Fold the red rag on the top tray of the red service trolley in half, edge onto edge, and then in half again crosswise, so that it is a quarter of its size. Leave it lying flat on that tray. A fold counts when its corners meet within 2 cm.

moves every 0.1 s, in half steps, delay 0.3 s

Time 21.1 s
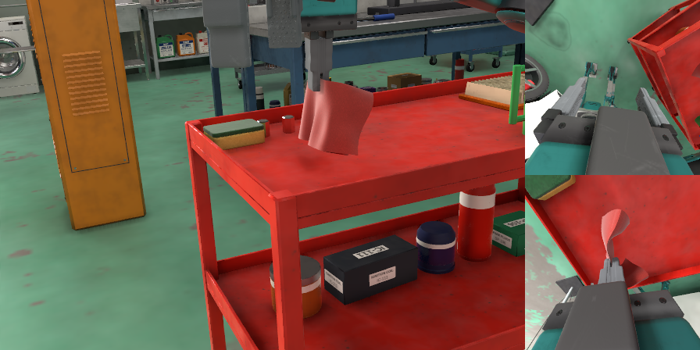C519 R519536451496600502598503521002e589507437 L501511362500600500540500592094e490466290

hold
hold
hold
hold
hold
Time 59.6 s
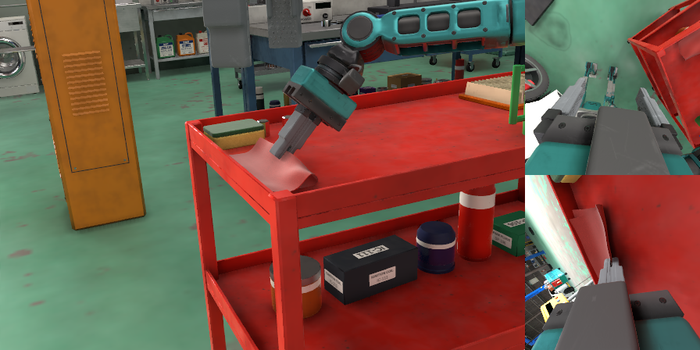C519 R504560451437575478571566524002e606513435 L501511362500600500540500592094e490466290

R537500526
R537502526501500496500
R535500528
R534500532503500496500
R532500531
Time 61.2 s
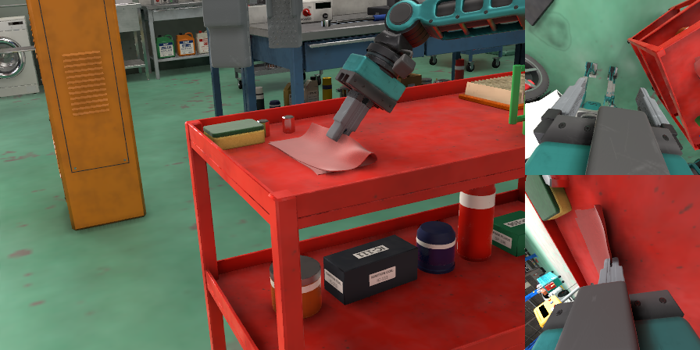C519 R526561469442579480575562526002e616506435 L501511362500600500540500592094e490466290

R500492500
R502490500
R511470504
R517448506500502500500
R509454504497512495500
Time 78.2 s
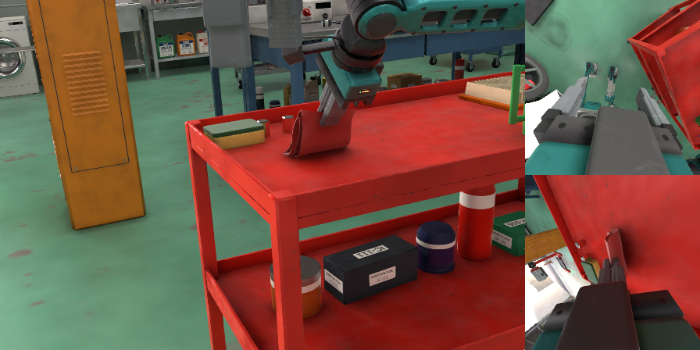C519 R523550460477577559529564428005e609508436 L501511362500600500540500592094e490466290

R502506490504500501500
R506514481508498502500e509518496
R508520479509498504500e510540490
R508522479509500504500e511552486
R511522478511502504500e510554484
R510524480511502504500e510552482
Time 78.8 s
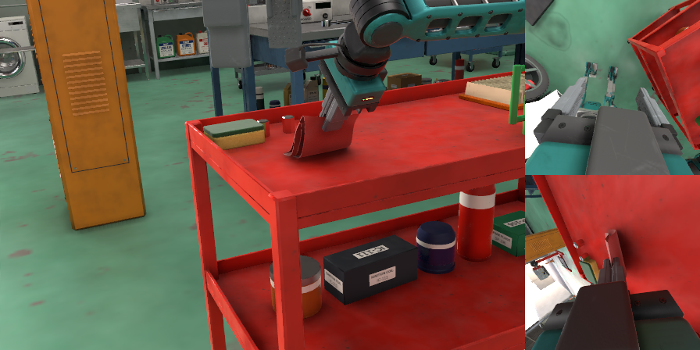C519 R524551458476575561529566430005e610510436 L501511362500600500540500592094e490466290

R508524481e508544483
R508524483502500500500e507532487
R504518489e506518493
Re501508496
R500500500
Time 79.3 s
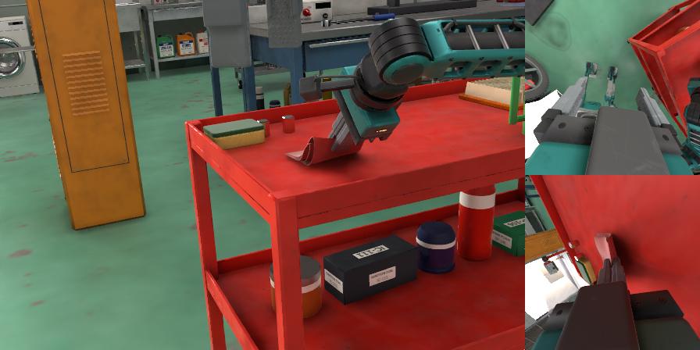C519 R526558452474569567526572436005e613524431 L501510362500600500540500592094e490466290

hold
R500500500500500500517
hold
R500498500e501508496
R500496500e501514494
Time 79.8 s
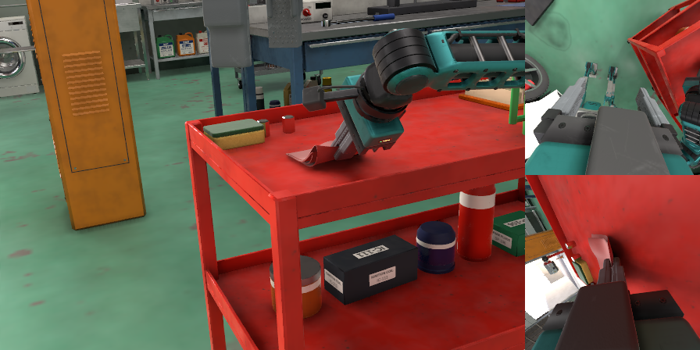C519 R527560451474569568526572436005e613526430 L501511362500600500540500592094e490466290

R500496500e499514494
R500492498e499512496
R501492494e499514494
R505480485e500518492
R510464471e497526487
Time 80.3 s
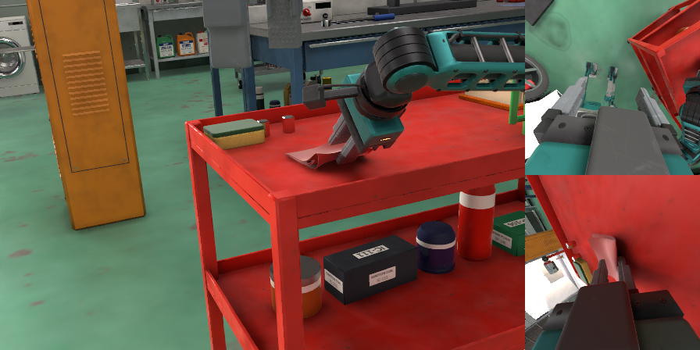C519 R527559451474569568526572436022e613528429 L501511362500600500540500592094e490466290

R510462473493500496500e488522491
R506474489481500492500e478510499
R500484498472500488500e472500506
R498488498466500487534e469490510
R498490498466500487500e469486512
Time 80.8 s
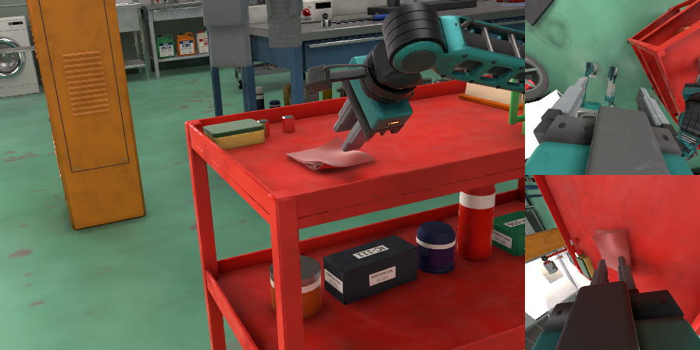C519 R529552446474571566527571435022e612533427 L501510362500600500540500592094e490466290

R500490502466500487500
R499488504466500485500
R497486504468500485500e467476514
R497488504468502487500e474462517
R499486506466502487500e476460518
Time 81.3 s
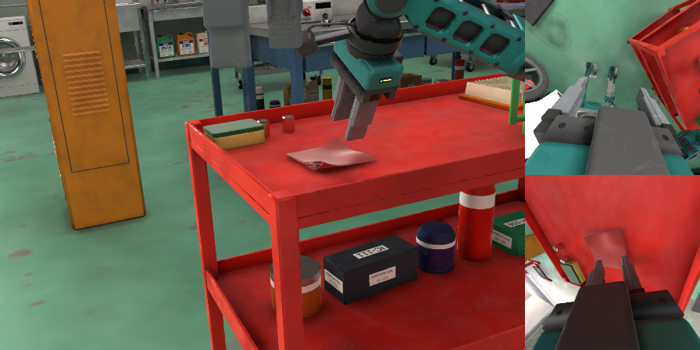C519 R529549446484590541534544417038e603532429 L501511362500600500540500592094e490466290

R497486504466500487500e478454518
R497484504468500487500e482450517
R499488504479500492500e489462512
R500496502493500496500e497482505
R500500500498500500500e500498500
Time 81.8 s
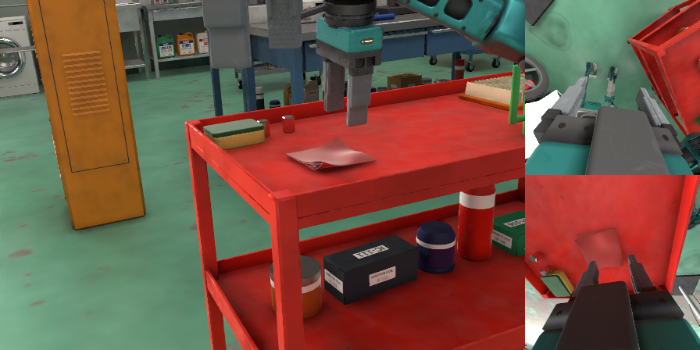C519 R528545447497600510537510408056e595522433 L501511362500600500540500592094e490466290

hold
hold
R478500499504486499500e480496500
R457496501509472498500e457490499
R447494501509468496500e447488497
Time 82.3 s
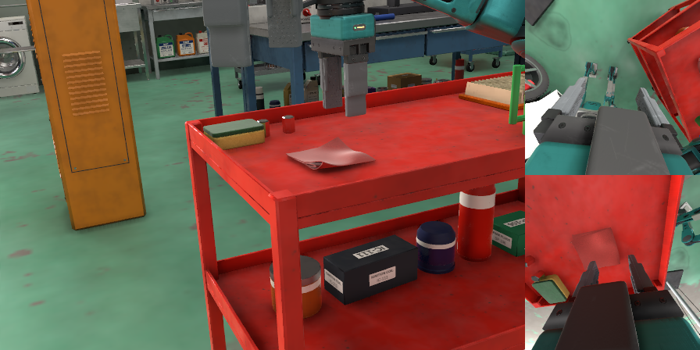C519 R528543447501600500537499407056e594517435 L501510362500600500540500592094e490466290

R449496502509468496500e452486496
R449496502511468496500e454478497
R449494502511468496500e458476495
R447494501509466496500e457476493
R447496501509466496500e457476491
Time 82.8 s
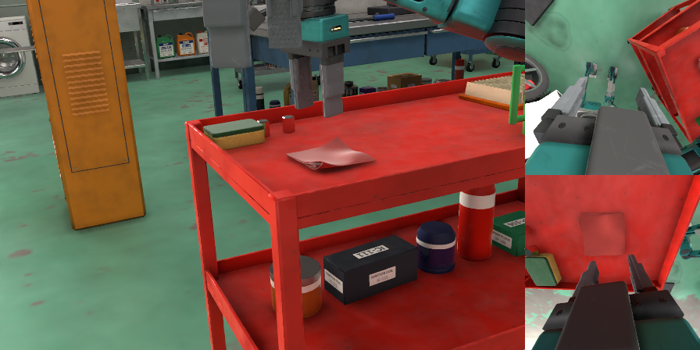C519 R517543447504600506558503418056e583515434 L501511362500600500540500592094e490466290

R447496501509468498500e461478490
R449496502509468498500e458484487
R448496504511468496500e454484484
R447496501511468496500
R445498501509468498500
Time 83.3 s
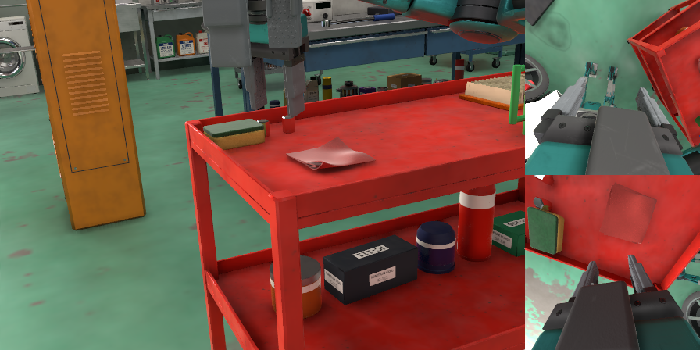C519 R503541448504599517581507441056e571508432 L501511362500600500540500592094e490466290

R445500501509468498500
R444502503509466496500
R442502502509466496500
R443506500511468496500
R443506500511468498500
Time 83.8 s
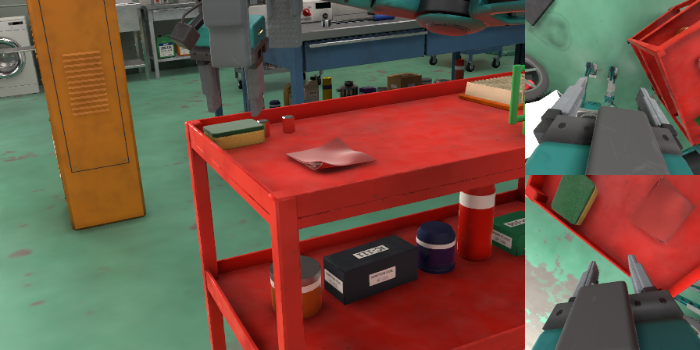C519 R488541448501596526595507470056e558504427 L501511362500600500540500592094e490466290

R445506501509468498500
R447508501509466496500
R451518500511468496500
R459530502509470498500
R473550501506476499500
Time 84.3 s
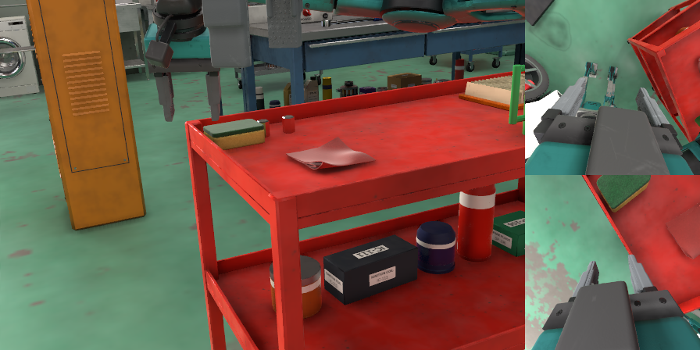C519 R472542449496594534600504502056e546502418 L501511362500600500540500592094e490466290

R484566501504484499500
R492566500504488499500
R498558500504490499500
R502546500502492500500
R502534500500496500500
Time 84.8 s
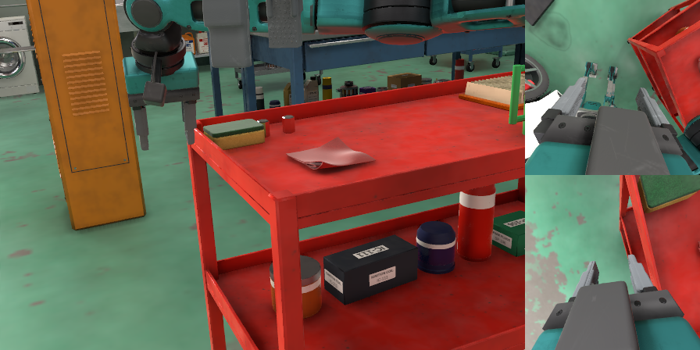C519 R462553449489592539596500527056e540505411 L501511362500600500540500592094e490466290

R500516500500498500500
R500506498
hold
hold
R500472500494500499460
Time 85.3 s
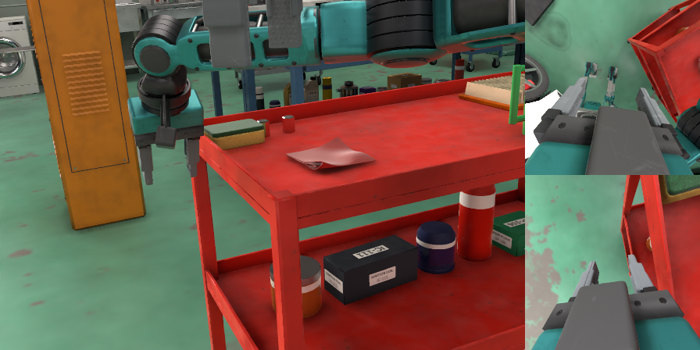C519 R462564449487591540594499533056e541511411 L501511362500600500540500592094e490466290

R500444502488500498460
R502428502483500494460
R509428504481500494500
R529438508481500494500
R552454517481502494500
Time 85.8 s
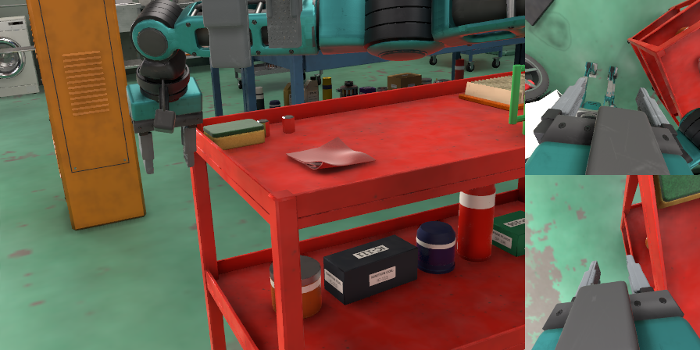C519 R462558449488593536594500533045e540508411 L501511362500600500540500592094e490466290

R567474524483502494500
R574490526485500495500
R578500526487500495500e568512557
R579504524487498493500
R579510524489496494500
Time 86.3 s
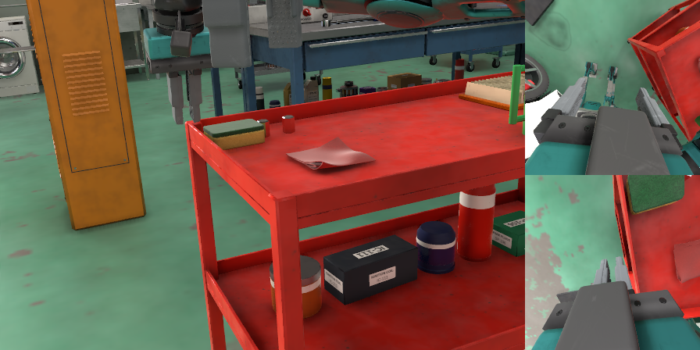C519 R472543453493598518595500532014e544500416 L501511362500600500540500592094e490466290

R576514526491496496500
R576518526491494496500
R573520523491494496500
R567528522491494496500
R555536520493496496500
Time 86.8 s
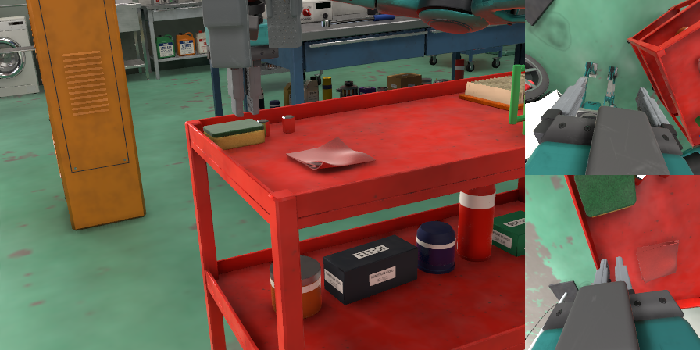C519 R494545460497600508594500535014e563505429 L501511362500600500540500592094e490466290

R536542512494498499500
R519544506
R509538504
R504528503
R502516500
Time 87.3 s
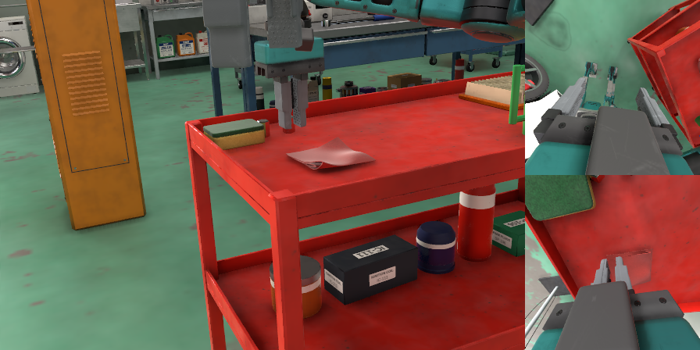C519 R511554465500600500592500539014e577509434 L501511362500600500540500592094e490466290

hold
R500500500
hold
hold
R498504500
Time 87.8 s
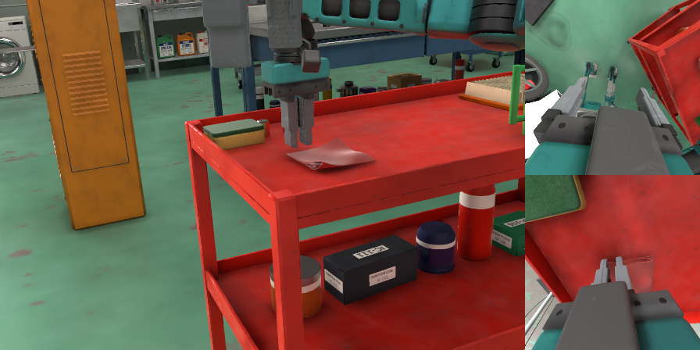C519 R512560466500600500592500539014e578512434 L501511362500600500540500592094e490466290

R496510501
R496512501
R498510502
R500506502
hold
hold
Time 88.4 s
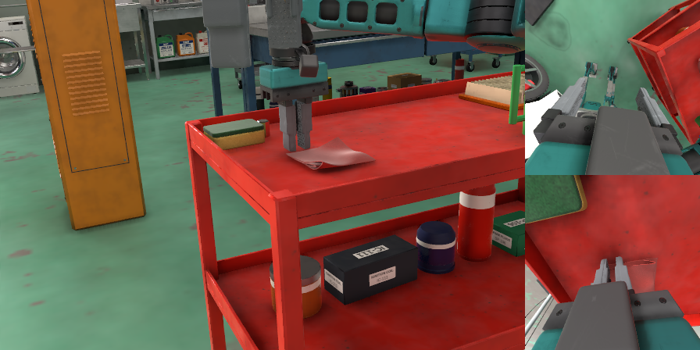C519 R511562466500600500592500539014e577512434 L501511362500600500540500592094e490466290

hold
R500504500
R500506500
R500508500
R500510500
R500510500
hold
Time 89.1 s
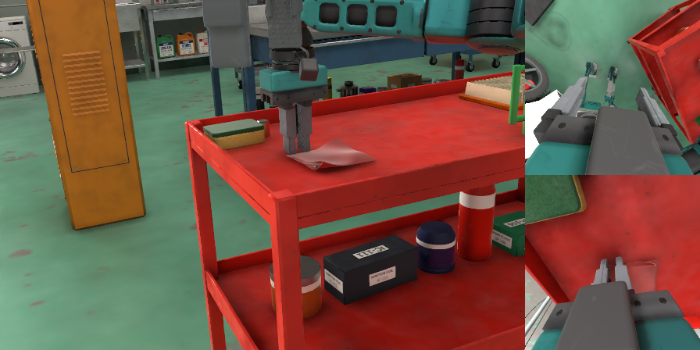C519 R511563466500600500592500539014e577513433 L501511362500600500540500592094e490466290

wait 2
R498510498500498500500
R499510496500496500500
R499510496500496500500
R499510496500496500500
R499510494500496500500
R499510494500496500500
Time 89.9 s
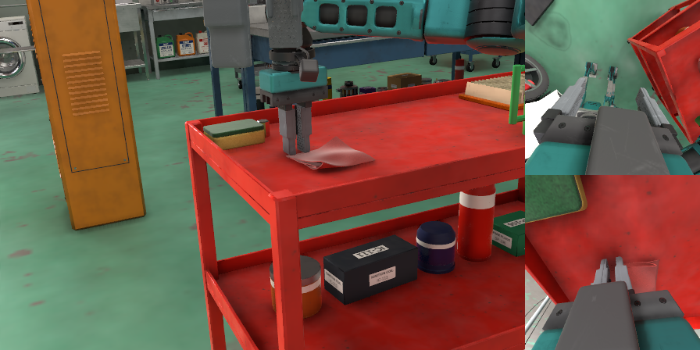C519 R511563466500600500592500540014e577513433 L501511362500600500540500592094e490466290

R499510496500496500500
hold
hold
R500488500
R498472498
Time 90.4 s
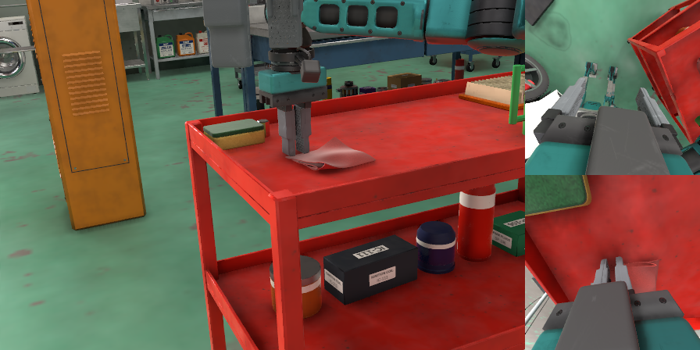C519 R511563465500600500590500543014e577513433 L501510362500600500540500592094e490466290

R498450502
R499434506
R498434508
R496444507
R496456507
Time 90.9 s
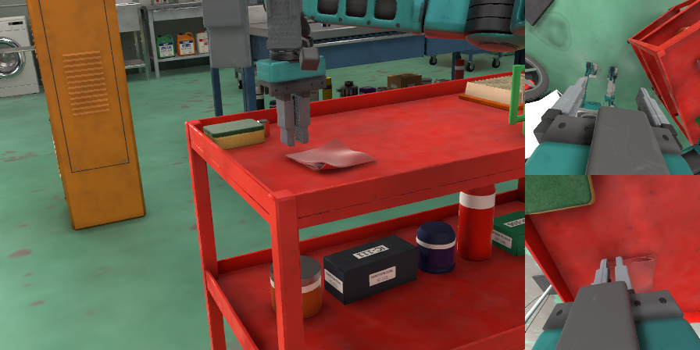C519 R510557464500600500590500544014e577511434 L501511362500600500540500592094e490466290

R497468505
R499484504
R500494502
R500500500
hold
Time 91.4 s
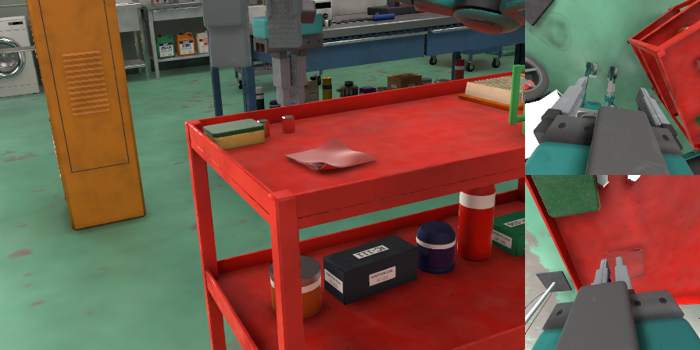C519 R510543466500600500590500544014e574505434 L501510362500600500540500592094e490466290

R500502498500502500540
R501502494498516498540
R504504491499530496540
R505504487499534494540
R507504487499536496540
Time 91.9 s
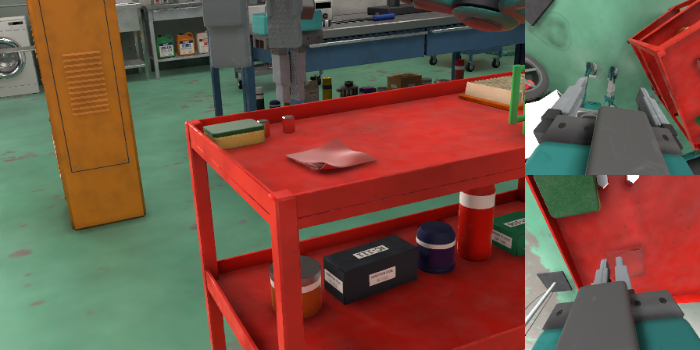C519 R510542466500600500591500541017e573505434 L501511362500600500540500592094e490466290

R505504487499536496540
R505504485497536495540
R505504485497536495537
R505504487499536496500e504502501
R505504487499536496500e506500501
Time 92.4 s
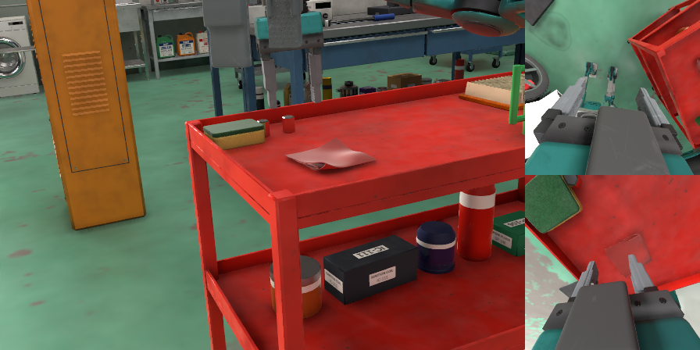C519 R511543463505600498600496509062e573506433 L501511362500600500540500592094e490466290

R505504487497534495500
R505504487497534495500
R505504487499536496500e504498503
R505504485499536494500e507490504
R505504485497536495500
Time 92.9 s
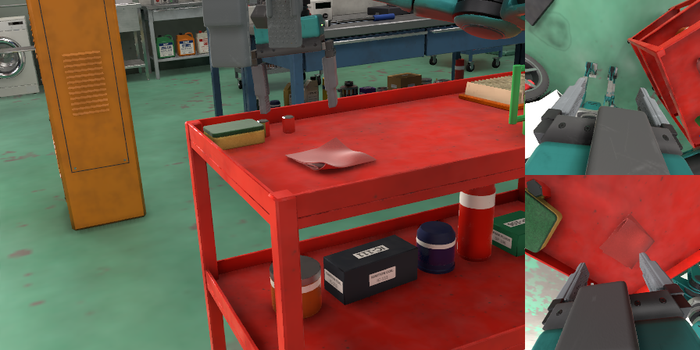C519 R513544459508600494596491475094e574507433 L501510362500600500540500592094e490466290

R505504487497536495500
R505504487499536496500e505498503
R503504486499536496500e507494504
R504504489499536496500e505498503
R502506490499536496500
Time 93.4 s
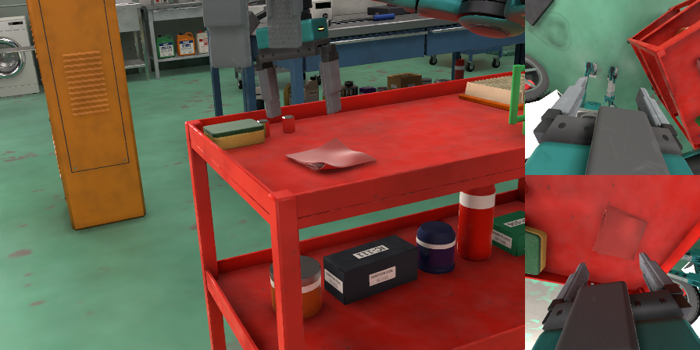C519 R514546455510599489581486443094e575507434 L501511362500600500540500592094e490466290

R502508490497534495500
R502508490497534495500
R502512490497532495500
R504528489497520495500
R504544491496506497500
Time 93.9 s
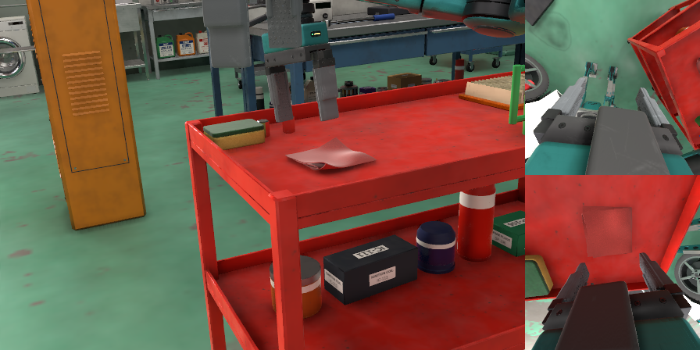C519 R515547452510598485556482419094e577507434 L501511362500600500540500592094e490466290

R503544495496500497500
R500532498
R500518500
hold
hold
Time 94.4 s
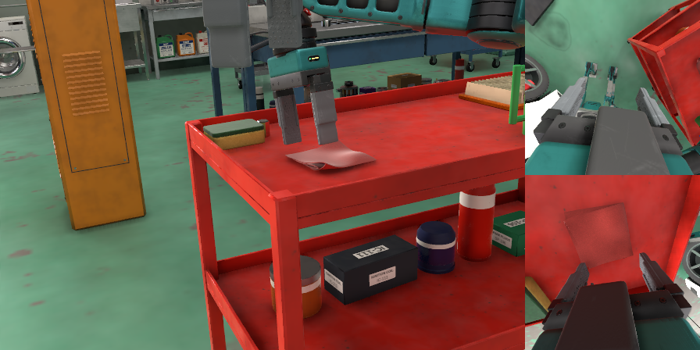C519 R515556450511597480545478414094e578511434 L501511362500600500540500592094e490466290

hold
R496504501498500500494
R490510500
R488512500
R490510500
R494506501
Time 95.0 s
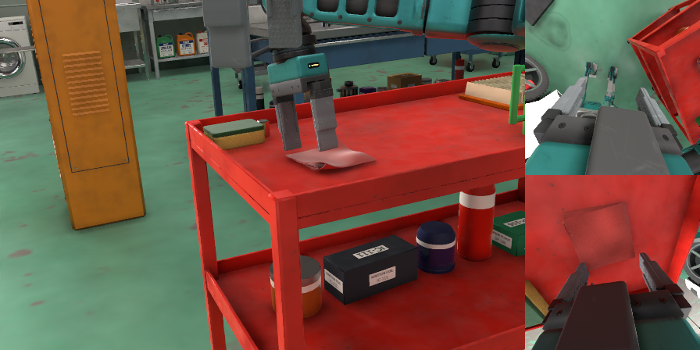C519 R515558450511597480545477414092e577512434 L501511362500600500540500592094e490466290

hold
R500500500
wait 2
R500504500
R500506498
R502508498
